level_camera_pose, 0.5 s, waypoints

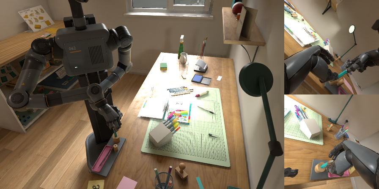R -186 732 718, -1 100 -1, 70 0 -72, 26, tips 16 25 123, 25 68 125, 6 68 124, -13 40 67. L -211 769 820, 21 0 -98, -98 1 -21, 40, tips 17 -18 124, 26 -75 124, 6 -75 124, -13 -40 66. Base. Camera 863, -3 59 81, 100 5 0
R453683430499600499570500428026t500500500i500500500m500500500r500500500 L447692455521500402402501479040t500500500i500500500m500500500r500500500 B500500500

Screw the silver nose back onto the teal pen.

R453683430501600499591499459026 L447692455521501402402501479040i500499500
